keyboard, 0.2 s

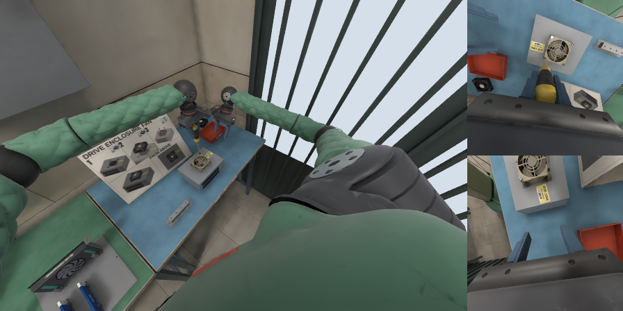R -71 599 654, -25 91 -34, -81 0 58, 60. L -181 507 553, 0 100 0, -52 0 -86, 29. Base. Head -38 50. Camera 762, 0 77 64, 100 0 0

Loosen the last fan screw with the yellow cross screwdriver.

L> f1 w1 q16 x29
